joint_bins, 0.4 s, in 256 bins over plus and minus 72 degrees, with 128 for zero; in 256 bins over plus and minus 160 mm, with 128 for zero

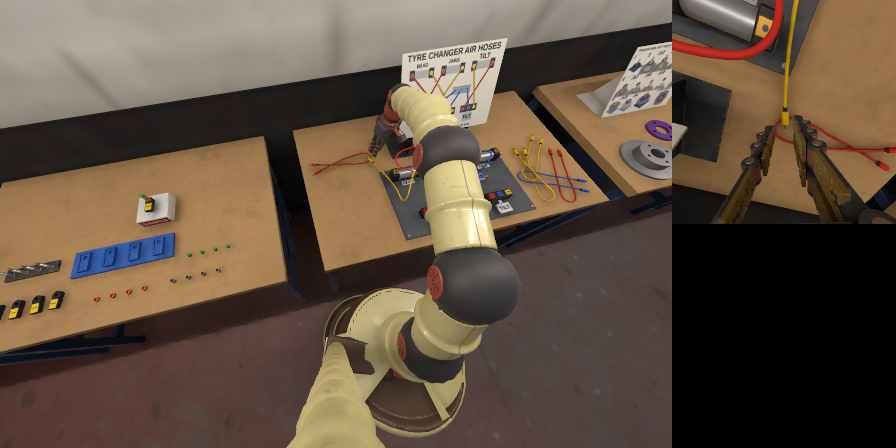R joints -9 26 51 42 8 53 -42, 770 156 101, 13 13 -98, -74 68 0, 25. Torso joints 253. Base. Camera 40 204 861, 41 7 -91, 18 -98 0

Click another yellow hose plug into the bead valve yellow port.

128 129 129 128 128 126 128 48 128 128 128 128
